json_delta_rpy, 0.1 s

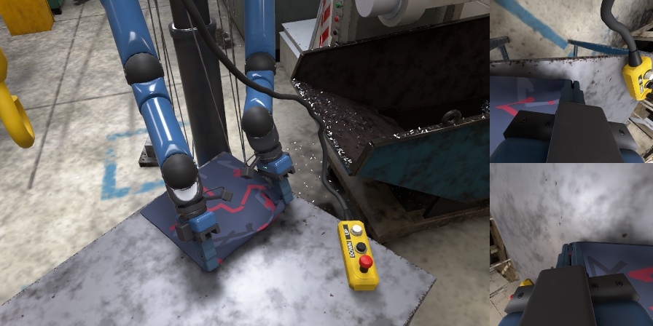R 794 -95 890, 51 11 -85, -70 -52 -49, 7. L 646 130 888, 33 23 -92, 83 39 40, 4. Camera 1293 -76 1623, -73 12 -67, 22 97 -6

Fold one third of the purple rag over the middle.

{"right": {"position": {"x": -0.7, "y": -0.2, "z": 2.6}, "grip": 0.01}, "left": {"position": {"x": -0.6, "y": -0.5, "z": 1.9}, "rotation": {"roll": 0.2, "pitch": -0.5, "yaw": 0.0}, "grip": 0.02}}
